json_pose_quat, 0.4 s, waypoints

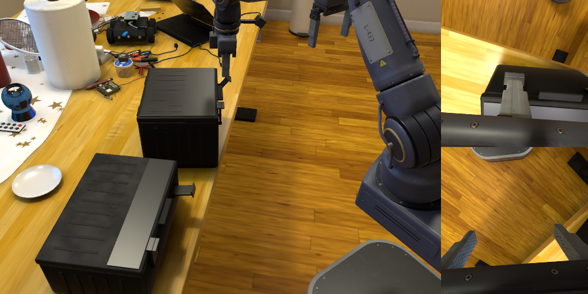R 441 59 291, 0 0 -100, 0 100 0, 110. L 593 281 183, 0 0 -100, -84 54 0, 0. Camera -200 841 728, 63 -43 -64, -56 -83 1
{"right": {"position": [0.441, 0.059, 0.291], "rotation": [0.001, 0.000, -1.000, 0.001], "gripper": 0.110}, "left": {"position": [0.593, 0.281, 0.183], "rotation": [0.003, -0.478, 0.878, 0.001], "gripper": 0.000}}

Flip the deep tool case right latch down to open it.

{"right": {"position": [0.442, 0.059, 0.291], "rotation": [0.001, 0.000, -1.000, 0.000]}, "left": {"position": [0.579, 0.261, 0.164], "rotation": [0.002, -0.479, 0.878, 0.000]}}
